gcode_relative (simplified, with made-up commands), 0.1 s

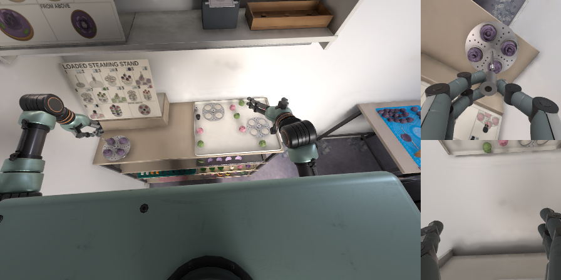R 500 -269 1199, 91 0 -42, 0 100 0, 126, tips 0 -75 146, 12 74 147, -12 74 147. L 473 524 1069, 11 6 -99, -50 87 0, 11, tips 0 14 144, 12 -15 146, -12 -12 146. Base. Camera 114 -3 1658, 43 -3 -90, -7 -100 0

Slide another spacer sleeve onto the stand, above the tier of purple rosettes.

T2 G91 G1 X-0.2 Y1.4 Z-4.3 A-0.8 B0.3 C-0.3 S0.0
